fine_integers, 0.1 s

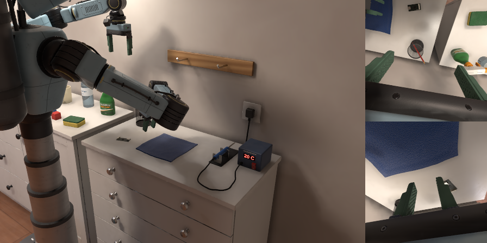R 427 -150 89, 10 36 -93, -99 13 -6, 36. L 484 63 390, 0 0 -100, 0 100 0, 110. Camera -545 -1043 673, 74 54 -39, 59 -81 1
42723,-15005,8876,-18614,20972,2944,3622,48439,6339,38969,36,-31413,6,11000

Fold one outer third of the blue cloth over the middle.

40122,-18145,7232,-20117,21465,1804,3622,48441,6347,38982,27,-31417,4,11000
